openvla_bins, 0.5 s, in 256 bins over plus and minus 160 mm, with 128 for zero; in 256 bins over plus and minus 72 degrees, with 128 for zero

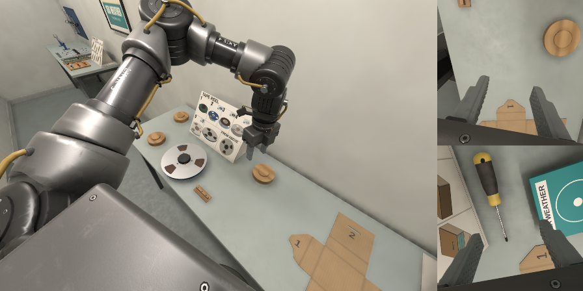R 699 516 330, 0 69 73, -71 51 -49, 70. L 134 27 547, 2 71 70, 86 -36 35, 52. Base. Head 30 46. Camera 749, 0 -69 -72

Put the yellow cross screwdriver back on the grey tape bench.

126 125 125 127 128 128 162 128 128 128 128 128 128 120 128 128 128 128 128
